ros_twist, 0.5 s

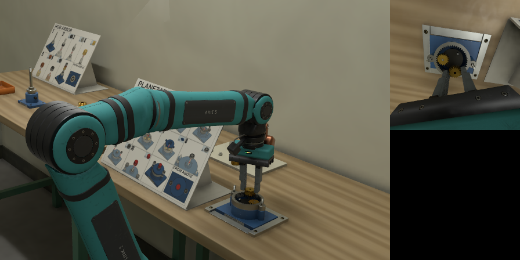R 222 -280 78, -3 -4 -100, 61 79 -5, 29. Base. Camera -1027 165 696, 92 -21 -33, -20 -98 5

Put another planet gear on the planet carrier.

twist: {linear: {x: 0.001, y: 0.000, z: -0.019}, angular: {x: 0.00, y: 0.00, z: 0.00}}
gripper: {position: 0.022}
cmd_vel: {linear: {x: 0.000, y: 0.000}, angular: {z: 0.000}}
